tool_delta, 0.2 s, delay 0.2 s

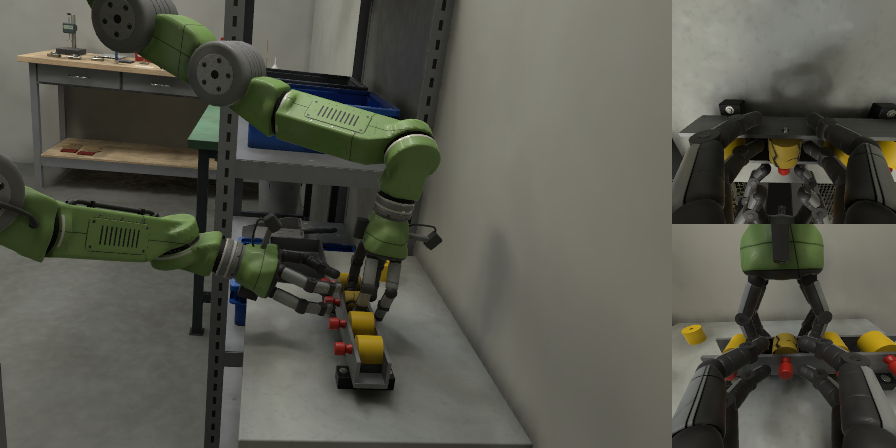R 34 399 850, 96 26 11, 12 0 -99, 31, tips 18 -24 147, 18 23 146, -18 23 146, -18 -24 147. L 95 416 857, -14 99 -2, 11 0 -99, 48, tips 18 32 147, 18 -32 147, -18 -32 147, -18 32 147. Base. Camera 472, 4 32 95, 99 -11 0

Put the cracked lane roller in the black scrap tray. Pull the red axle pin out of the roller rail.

R497500501500500500501t500500499i500500500m500500500r500499500 L501500502500500500501t500501500i500500500m500500500r500500500 B500500500
